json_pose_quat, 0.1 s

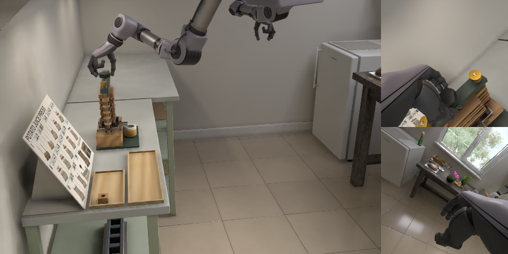R 539 -491 330, 0 0 -100, -60 -80 0, 39, tips 14 20 124, 23 74 125, 5 73 126, -11 40 66, -27 38 59. L 564 427 299, 0 -1 -100, -63 -78 1, 49, tips 15 -15 125, 23 -79 125, 5 -79 125, -11 -40 66, -27 -38 59. Base. Camera -1038 1212 757, 74 -56 -37, -61 -79 -2
{"right": {"position": [0.539, -0.491, 0.330], "rotation": [0.000, 0.948, -0.319, -0.001], "gripper": 0.039, "thumb": [0.014, 0.020, 0.124], "index": [0.023, 0.074, 0.125], "middle": [0.005, 0.073, 0.126], "ring": [-0.011, 0.040, 0.066], "little": [-0.027, 0.038, 0.059]}, "left": {"position": [0.564, 0.427, 0.299], "rotation": [0.006, 0.943, -0.333, 0.003], "gripper": 0.049, "thumb": [0.015, -0.015, 0.125], "index": [0.023, -0.079, 0.125], "middle": [0.005, -0.079, 0.125], "ring": [-0.011, -0.040, 0.066], "little": [-0.027, -0.038, 0.059]}, "base": [0.000, 0.000, 0.000]}

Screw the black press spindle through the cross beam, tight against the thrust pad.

{"right": {"gripper": 0.040, "thumb": [0.015, 0.020, 0.124], "middle": [0.005, 0.074, 0.126]}, "left": {"position": [0.565, 0.426, 0.299], "rotation": [0.001, 0.996, -0.086, 0.001], "middle": [0.005, -0.078, 0.125], "little": [-0.027, -0.037, 0.060]}}
